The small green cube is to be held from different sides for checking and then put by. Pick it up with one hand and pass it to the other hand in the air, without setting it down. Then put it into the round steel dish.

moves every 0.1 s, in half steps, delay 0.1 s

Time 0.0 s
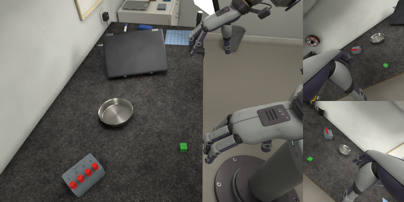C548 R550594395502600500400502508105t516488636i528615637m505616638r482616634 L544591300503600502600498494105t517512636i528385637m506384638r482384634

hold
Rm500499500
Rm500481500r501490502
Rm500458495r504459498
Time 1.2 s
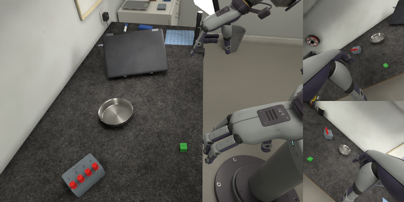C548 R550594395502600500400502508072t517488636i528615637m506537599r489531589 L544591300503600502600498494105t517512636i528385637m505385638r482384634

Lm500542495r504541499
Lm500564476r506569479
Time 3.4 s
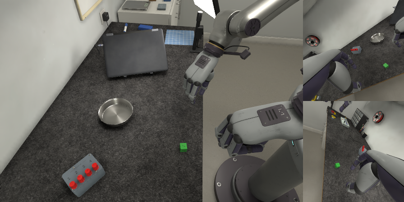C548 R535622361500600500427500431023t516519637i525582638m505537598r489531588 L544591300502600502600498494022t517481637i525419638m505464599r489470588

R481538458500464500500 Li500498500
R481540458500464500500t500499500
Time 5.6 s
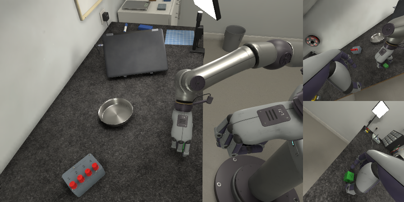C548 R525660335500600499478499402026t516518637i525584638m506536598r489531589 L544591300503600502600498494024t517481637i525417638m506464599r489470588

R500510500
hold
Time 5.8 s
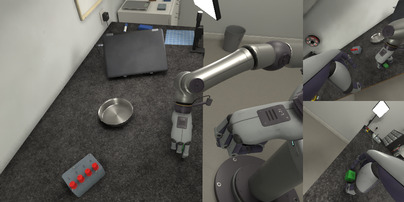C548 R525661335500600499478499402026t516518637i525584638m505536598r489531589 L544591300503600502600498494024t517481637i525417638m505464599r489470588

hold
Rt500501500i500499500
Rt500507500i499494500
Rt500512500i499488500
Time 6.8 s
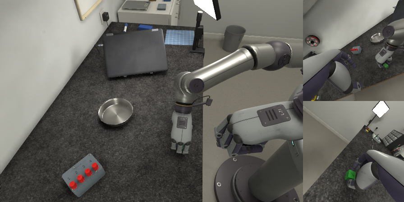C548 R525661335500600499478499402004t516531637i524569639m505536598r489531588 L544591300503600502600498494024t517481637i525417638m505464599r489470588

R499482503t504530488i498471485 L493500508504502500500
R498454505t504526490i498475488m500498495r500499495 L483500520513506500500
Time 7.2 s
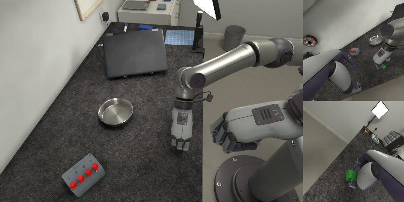C548 R524653336498600496479496402001t513533636i524567637m505534592r489529582 L541591304503599512599498489024t517481637i525417638m505464599r489470588

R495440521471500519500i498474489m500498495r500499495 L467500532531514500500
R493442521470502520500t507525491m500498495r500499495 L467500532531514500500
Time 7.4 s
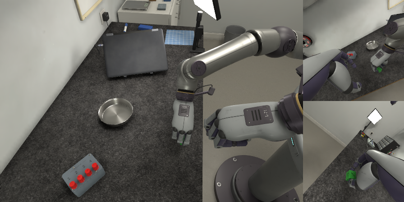C548 R523646338491599486479484403000t514533636i524567638m506533590r489528579 L537591307504597523599500484024t517481637i525417638m505464599r489470588

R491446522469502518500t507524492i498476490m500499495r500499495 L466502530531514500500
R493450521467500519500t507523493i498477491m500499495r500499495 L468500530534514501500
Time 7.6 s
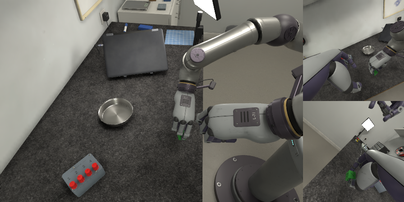C548 R522640340484595475480472406000t514533636i524567638m505532587r489528575 L534591311506594534598502479024t517481637i525417638m506464599r489470588

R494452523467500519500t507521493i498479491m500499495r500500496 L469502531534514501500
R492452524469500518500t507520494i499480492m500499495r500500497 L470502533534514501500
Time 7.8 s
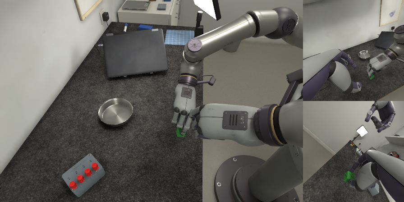C548 R521634342477590464482459410000t517541634i523557635m505532584r489527573 L530591315507589545597505475024t517481637i525417638m506464599r489470588

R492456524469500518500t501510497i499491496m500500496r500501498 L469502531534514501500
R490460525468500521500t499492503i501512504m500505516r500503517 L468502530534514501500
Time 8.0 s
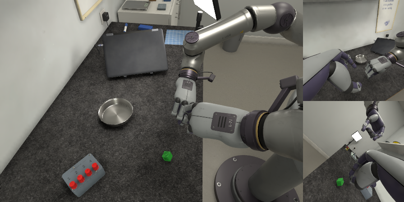C548 R520630343472586456485451414000t518544633i523555634m506532582r489527571 L528591317509584553596508472024t517481637i525417638m505464599r489470588

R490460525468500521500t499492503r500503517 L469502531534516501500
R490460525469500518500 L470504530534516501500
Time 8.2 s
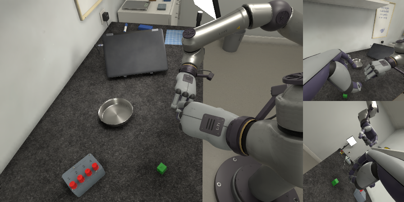C548 R519624346464575445490438422000t517539636i523563637m506535593r489529584 L523591322513576564593513466024t517481637i525417638m506464599r489470588

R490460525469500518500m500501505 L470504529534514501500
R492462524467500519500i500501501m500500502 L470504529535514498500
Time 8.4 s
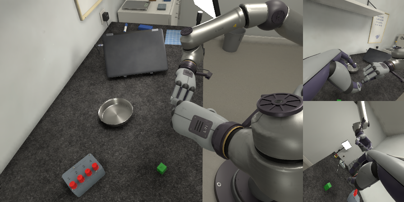C548 R517619349459566437494429430000t517536636i524566638m506536598r489530588 L520591325516567572591518463024t517481637i525417638m505464599r489470588

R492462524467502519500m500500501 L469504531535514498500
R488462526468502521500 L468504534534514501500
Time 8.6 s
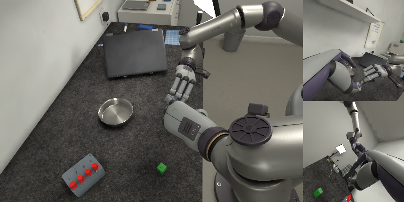C548 R516614351454555430499421439000t517536637i524567638m506536598r489530588 L517591328520557579589522461024t517481637i525417638m505464599r489470588

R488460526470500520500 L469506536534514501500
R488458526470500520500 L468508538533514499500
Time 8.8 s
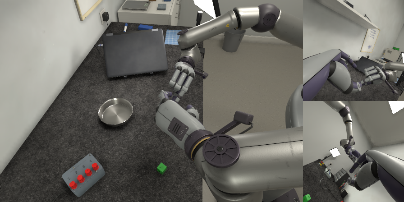C548 R515608354450543425505415448000t517536637i524567638m506536598r489530588 L513591332525547585587528459024t517481637i525417638m505464599r489470588

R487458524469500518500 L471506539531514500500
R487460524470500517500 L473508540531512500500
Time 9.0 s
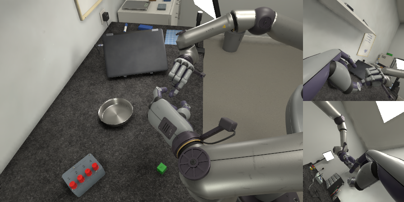C548 R513603357447530421511410458000t517536637i524567638m506536598r489530588 L510591337529538588585533458024t517481637i525417638m505464599r489470588

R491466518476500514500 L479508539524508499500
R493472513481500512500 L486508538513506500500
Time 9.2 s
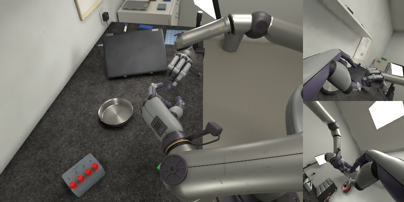C548 R512598359445520419516407467000t517536637i524567638m506536599r489530588 L508592341532529590583536458024t517481637i525417638m505464599r489470588

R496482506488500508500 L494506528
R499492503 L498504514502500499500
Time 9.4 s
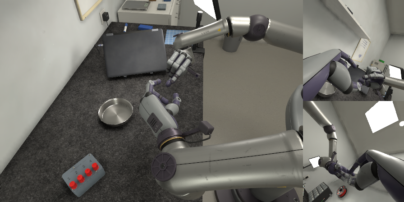C548 R512596360445514418520406471000t517536637i524567638m505536599r489530588 L507592344534527590582538458024t517481637i525417638m505464599r489470588

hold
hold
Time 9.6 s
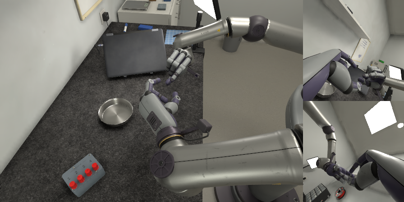C548 R512595360445513418520406471000t517536637i524567638m505536599r489530588 L507592345534527590583538458024t517481637i525417638m506464599r489470588

R503502501501500497500t500499500 L499498498
R511508508505502493500t500494500i501506500 L488488490496502502500
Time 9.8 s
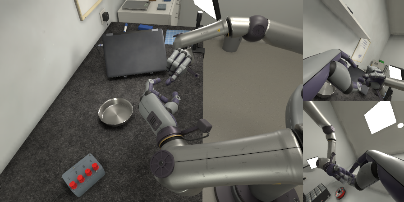C548 R512596360445514418520406471000t517536637i524567638m506536599r489530588 L507592345533527590583537458024t517481637i525417638m505464599r489470588

R521514512512506487500t499488500i501512500 L479476484492504502500
R519526493518512482500t500484500i502516500 L472466489488506504500
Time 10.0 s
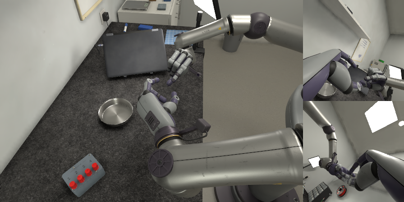C548 R514597361444520420514407467007t517530637i524572638m505536599r489530588 L505590343535530589582537456024t517481637i525417638m506464599r489470588

R511540468522514478500t500487500i501512500 L470464497489506505500
R501546453523512475500 L474470502491504504500
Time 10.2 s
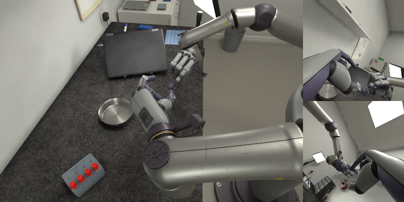C548 R515602358441531425504409459022t517520637i525582638m505536599r489530588 L501586342536534587580537452024t517481637i525417638m506464599r489470588

R496542453524512477500 L481480503495502503500
R493540454526514476500i500501500 L489488501
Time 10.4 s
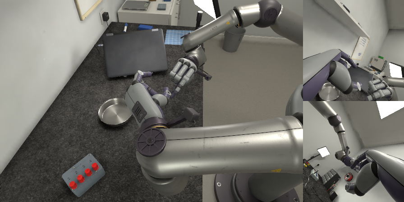C548 R515608353442542431495413452026t517518637i525584638m505536599r489530588 L499584343537537585579536450024t517481637i525417638m506464599r489470588

R493538454525514474500 L497496499500500500500
R493534454523514475500
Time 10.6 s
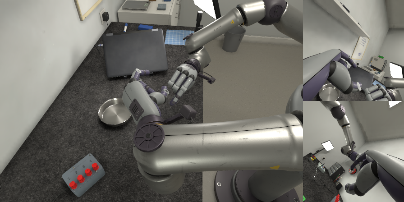C548 R514613349443554438484418445026t517517637i525585638m505536599r489530588 L499583343537537585579536450024t517481637i525417638m506464599r489470588

R491534455524514477500
R489532456526514476500
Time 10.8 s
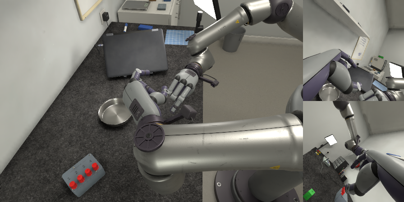C548 R513617344445564446474425439026t517517637i526585638m505536599r489530588 L499583343537537585579536450024t517481637i525417638m506464599r489470588

R488534454525516474500
R488536454523516475500
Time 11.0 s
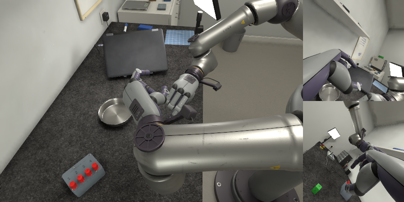C548 R512621339449574455463434434026t517517637i526585638m506536599r489530588 L499583343537537585579536450024t517481637i525417638m505464599r489470588

R488538454524514477500
R487538453526514476500
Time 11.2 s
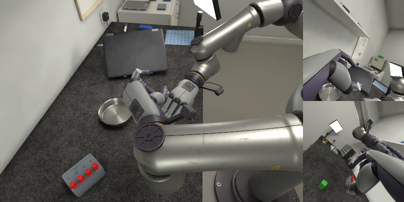C548 R511626335454581464454444431026t517517637i526585638m506536599r489530588 L499583343537537585579536450024t517481637i525417638m505464599r489470588

R486538453524514477500
R485536456522514478500
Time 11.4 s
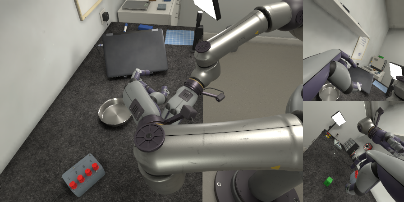C548 R509631331461588474446455429026t517517637i526585638m506536599r489530588 L499583343537537585579536450024t517481637i525417638m506464599r489470588

R486536458521514480500
R485538456521514483500
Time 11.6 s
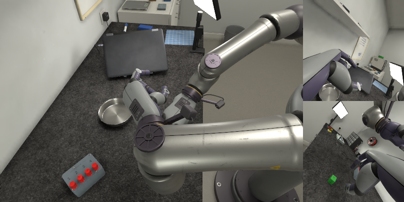C548 R508635327467593483440465428026t517517637i526585638m506536599r489530588 L499583343537537585579536450024t517481637i525417638m506464599r489470588

R486544453520512481500
R487544457517512485500
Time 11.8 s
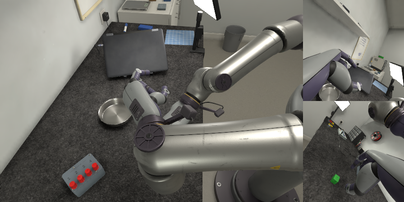C548 R506640322473596490435474429026t517517637i526585638m506536599r489530588 L499583343537537585579536450024t517481637i525417638m505464599r489470588

R488544468513508491500
R491534482507504496500
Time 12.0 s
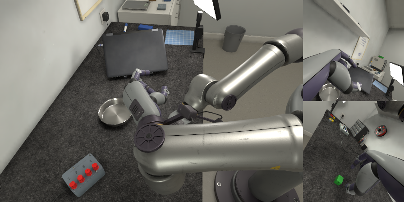C548 R505644318477597496431480430026t517517637i526585638m506536599r489530588 L499583343537537585579536450024t517481637i525417638m505464599r489470588

R496520496
hold
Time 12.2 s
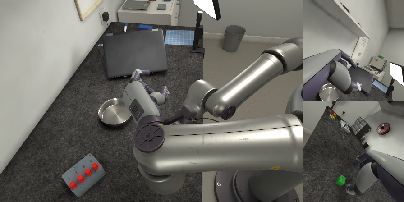C548 R505646318477597497431481430026t517517637i526585638m506536599r489530588 L499583343537537585579536450024t517481637i525417638m505464599r489470588

hold
R500500500
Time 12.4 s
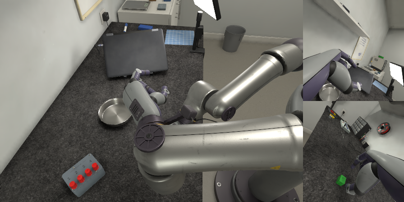C548 R505647318477597497431481430026t517517637i526585638m506536599r489530588 L499583343537537585579536450024t517481637i525417638m505464599r489470588

R499512498
R499532498
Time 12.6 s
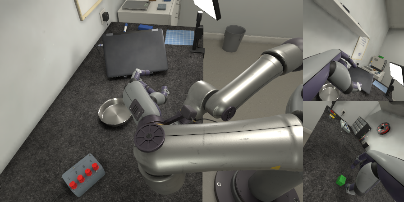C548 R505647318477597497431481430026t517517637i526585638m505536599r489530588 L499583343537537585579536450024t517481637i525417638m506464599r489470588

R499548498
R497552499
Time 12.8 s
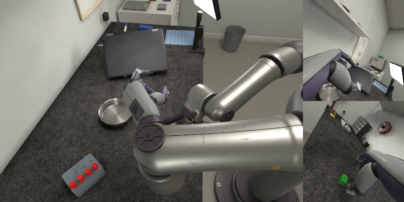C548 R505653317477597497431481430026t517517637i526585638m506536599r489530588 L499583343537537585579536450024t517481637i525417638m506464599r489470588

R495546498
R495534498
